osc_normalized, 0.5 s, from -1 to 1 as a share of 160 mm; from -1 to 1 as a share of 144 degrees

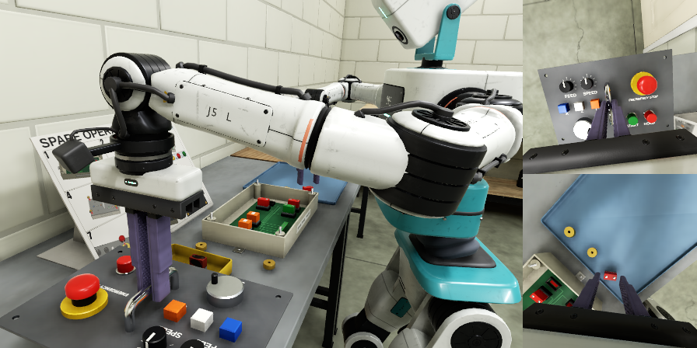R 310 -254 59, 0 0 -100, -91 -41 0, 46. L 516 460 127, 0 0 -100, 97 -26 0, 12. Base. Camera 336 829 407, 11 -95 -30, -99 -13 3

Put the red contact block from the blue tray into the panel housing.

[-0.002, 0.003, -0.159, 0.000, 0.000, 0.000, 0.29, 0.000, 0.000, 0.000, 0.000, 0.000, 0.000, 1.00, 0.000, 0.000, 0.000]
